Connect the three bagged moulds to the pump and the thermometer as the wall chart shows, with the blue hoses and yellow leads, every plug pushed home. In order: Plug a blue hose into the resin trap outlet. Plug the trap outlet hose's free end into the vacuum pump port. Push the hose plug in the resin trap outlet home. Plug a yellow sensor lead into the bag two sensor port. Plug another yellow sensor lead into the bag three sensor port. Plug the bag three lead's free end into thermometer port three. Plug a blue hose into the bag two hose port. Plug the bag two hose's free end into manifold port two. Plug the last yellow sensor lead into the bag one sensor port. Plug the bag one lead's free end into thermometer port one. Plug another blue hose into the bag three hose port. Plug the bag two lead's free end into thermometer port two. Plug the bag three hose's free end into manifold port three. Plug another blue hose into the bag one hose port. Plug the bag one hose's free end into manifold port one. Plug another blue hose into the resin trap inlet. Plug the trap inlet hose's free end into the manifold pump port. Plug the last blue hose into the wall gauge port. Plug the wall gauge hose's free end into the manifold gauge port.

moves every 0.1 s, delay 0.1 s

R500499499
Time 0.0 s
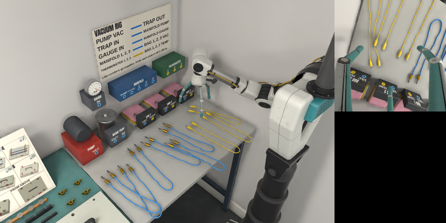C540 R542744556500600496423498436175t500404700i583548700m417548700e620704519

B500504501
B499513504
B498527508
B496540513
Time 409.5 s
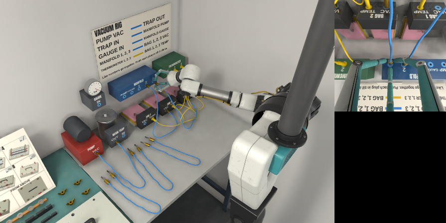C540 R489724574440557556420457458026t500481699i517510699m484509699e609695489

R503505495512500512500
R503504495510500509500
R502503496507500507500
hold
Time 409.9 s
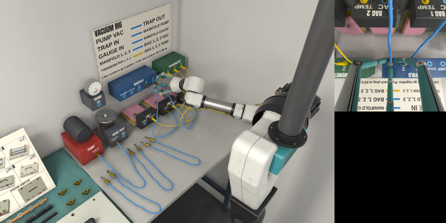C540 R490725573434542562425453453026t500481699i517510699m483509699e612704480

hold
hold
R500498499501501500500
hold
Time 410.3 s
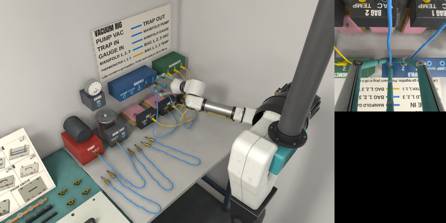C540 R490725572433539563427452452026t500481699i517510699m483509699e612706477

hold
R501498498
hold
Rt500501500i497498500m502499500
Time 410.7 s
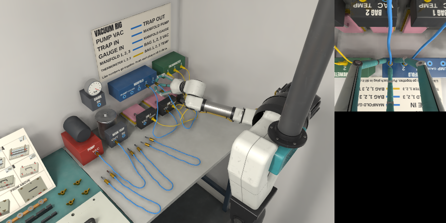C540 R490725572433539564426453452026t500481699i517510699m483509699e612707477

R501498498t500510497i487492496m512493496
Rt500504500i497498500m503498500
Rt500502501i498499501m501499501
Rt500504499i492496497m507496498
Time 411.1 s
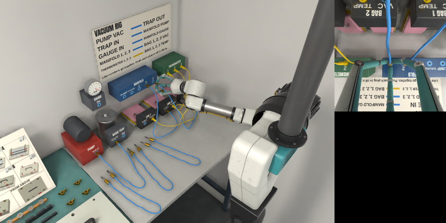C540 R490725572433539564426453452015t500485699i511507699m488507698e612707477

Rt500518493i476486489m523487490
Rt500528488i465480481m534481482
Rt500527488i466480481m533481482
hold
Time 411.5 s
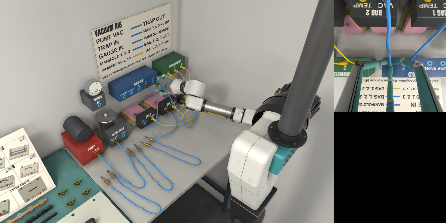C540 R490725572433539564426453452009t500488698i508506698m491505698e612707477

Rt500525489m533481482
Ri467479481
R500499499
R500499500
R499498501
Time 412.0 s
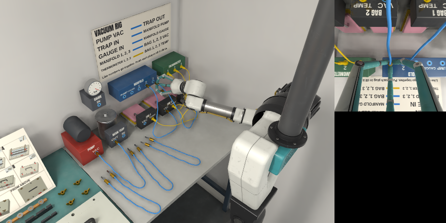C540 R490725572433539564426453452009t500488697i508506698m491505698e612707477

R498498501
R497499502
R497499503
R496499503
